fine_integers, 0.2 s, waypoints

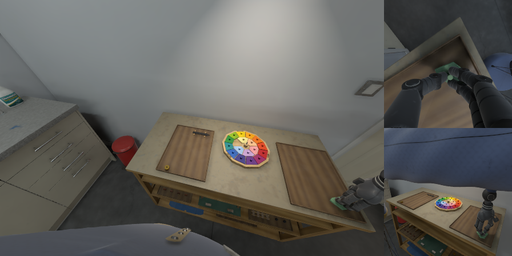R 566 -588 36, 0 0 -100, -87 49 0, 0, tips 0 -12 176, 15 10 178, -15 10 178. Base. Camera 131 20 714, 67 25 -70, 35 -94 -1
56560,-58837,3573,15849,-27122,48,0,0,-1160,17591,1517,1033,17757,-1517,964,17762,0,0,0

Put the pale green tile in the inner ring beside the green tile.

56526,-58891,4190,15837,-27106,13,0,0,-790,17451,1517,775,17630,-1517,792,17721,-1,-3,0
